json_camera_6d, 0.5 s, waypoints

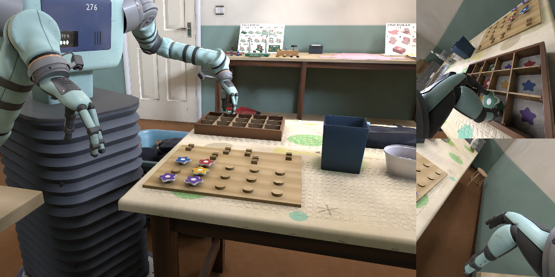R -218 6 578, 0 95 32, 77 21 -61, 81, tips 13 -10 103, 18 89 104, 3 89 105. L 79 -105 1259, -2 95 31, -57 -27 77, 22, tips 14 -16 104, 13 -62 105, 6 -38 53. Base. Camera 364, 0 -95 -32
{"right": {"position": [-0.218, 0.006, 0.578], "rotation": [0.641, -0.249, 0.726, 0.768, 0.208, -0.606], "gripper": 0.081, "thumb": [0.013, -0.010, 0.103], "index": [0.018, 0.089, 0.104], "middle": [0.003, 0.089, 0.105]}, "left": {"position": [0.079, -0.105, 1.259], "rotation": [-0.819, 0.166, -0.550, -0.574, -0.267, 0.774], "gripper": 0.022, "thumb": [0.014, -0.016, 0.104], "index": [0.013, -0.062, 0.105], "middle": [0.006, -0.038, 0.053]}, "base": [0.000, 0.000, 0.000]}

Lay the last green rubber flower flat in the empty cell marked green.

{"right": {"position": [-0.218, 0.006, 0.578], "rotation": [0.641, -0.250, 0.726, 0.768, 0.207, -0.606], "gripper": 0.081, "thumb": [0.013, -0.010, 0.103], "index": [0.018, 0.089, 0.104], "middle": [0.003, 0.089, 0.105]}, "left": {"position": [0.078, -0.097, 1.262], "rotation": [-0.811, 0.158, -0.564, -0.585, -0.265, 0.767], "gripper": 0.007, "thumb": [0.015, -0.024, 0.103], "index": [0.014, -0.055, 0.104], "middle": [0.006, -0.038, 0.053]}, "base": [0.000, 0.000, 0.000]}
